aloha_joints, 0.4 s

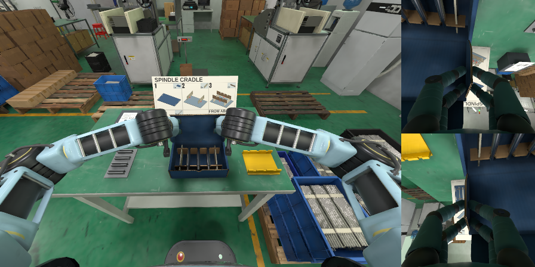R joints 72 36 -72 125 -144 100 170, 510 -97 187, 71 -6 -71, 8 100 0, 0, tips 19 -10 130, 19 6 129, -19 8 130, -19 -7 129. L joints 68 40 -68 128 -146 101 168, 505 118 186, 71 7 -70, -10 100 0, 5, tips 18 10 131, 19 -11 131, -19 -10 132, -19 11 131. Torso joints 652. Base. Head 0 47. Camera 134 0 551, 68 0 -73, 0 -100 0
[1.183, 0.692, -1.187, 2.230, -2.542, 1.756, 2.931, 0.04, 0.018, 0.010, 0.131, 0.019, -0.011, 0.131, -0.019, -0.010, 0.132, -0.019, 0.011, 0.131, 1.250, 0.636, -1.253, 2.181, -2.521, 1.738, 2.958, 0.00, 0.019, -0.010, 0.130, 0.019, 0.006, 0.129, -0.019, 0.008, 0.130, -0.019, -0.007, 0.129, 0.652, 0.000, 0.000, 0.000, -0.002, 0.819]

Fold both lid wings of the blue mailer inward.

[1.174, 0.736, -1.175, 2.247, -2.521, 1.691, 2.874, 0.11, 0.018, 0.014, 0.130, 0.019, -0.015, 0.131, -0.019, -0.013, 0.131, -0.019, 0.015, 0.131, 1.241, 0.683, -1.243, 2.204, -2.501, 1.674, 2.899, 0.00, 0.019, -0.009, 0.130, 0.019, 0.006, 0.128, -0.019, 0.008, 0.129, -0.019, -0.007, 0.129, 0.652, 0.000, 0.000, 0.000, -0.002, 0.819]
